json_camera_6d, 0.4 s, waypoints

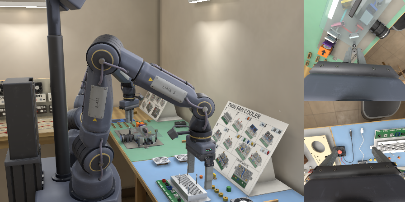R 145 232 1021, 0 98 21, -30 -20 93, 110. L -127 111 1901, 0 98 21, -68 16 -71, 16. Base. Camera 605, 0 -98 -21
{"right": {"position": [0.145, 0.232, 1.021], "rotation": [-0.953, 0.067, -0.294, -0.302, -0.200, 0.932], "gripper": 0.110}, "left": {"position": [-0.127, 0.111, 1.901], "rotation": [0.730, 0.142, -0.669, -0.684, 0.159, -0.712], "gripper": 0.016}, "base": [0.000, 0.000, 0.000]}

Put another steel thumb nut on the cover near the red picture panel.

{"right": {"position": [0.145, 0.232, 1.021], "rotation": [-0.953, 0.066, -0.294, -0.301, -0.200, 0.932], "gripper": 0.110}, "left": {"position": [-0.127, 0.116, 1.903], "rotation": [0.736, 0.141, -0.663, -0.677, 0.159, -0.718], "gripper": 0.000}, "base": [0.000, 0.000, 0.000]}
